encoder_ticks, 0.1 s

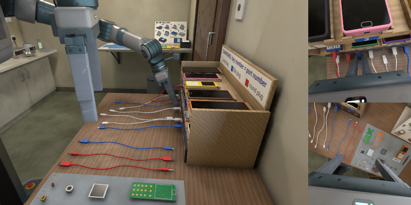R joints -37 124 32 126 -73 67 -127, 465 -355 253, 0 0 -100, 0 -100 0, 128. L joints 71 17 -87 79 53 -68 52, 759 21 33, 41 -11 -91, -26 -97 0, 15. Torso joints 756. Camera 525 -717 416, 16 88 -45, 98 -18 0
1625,3458,2417,3486,1213,2809,601,128,2857,2238,1057,2942,2651,1278,2645,15,756

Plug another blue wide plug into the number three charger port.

1625,3458,2417,3486,1213,2809,601,128,2857,2237,1057,2943,2650,1277,2646,31,756
